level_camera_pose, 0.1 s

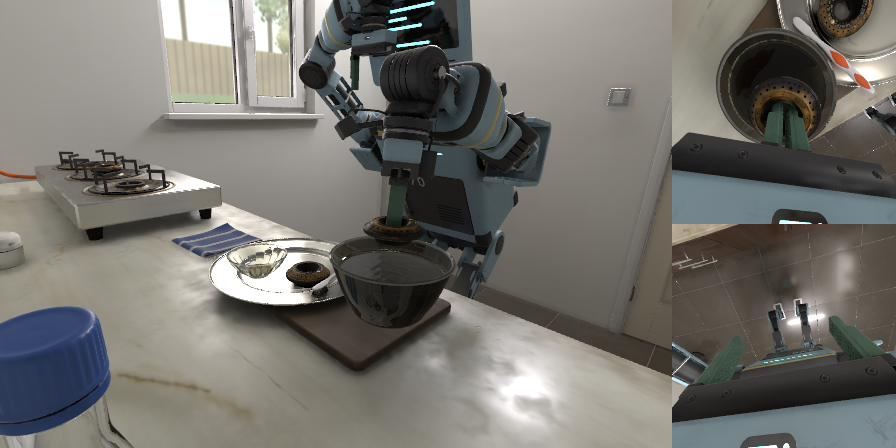R 92 -64 1021, 0 100 0, -69 0 73, 110. L 85 161 506, -9 99 -13, 20 15 97, 6. Camera 299, 0 29 96, 100 -2 0
R523484505500600500431500573110 L521540377491599487520515597006

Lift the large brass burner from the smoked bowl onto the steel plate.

L516540383491599488522514597012
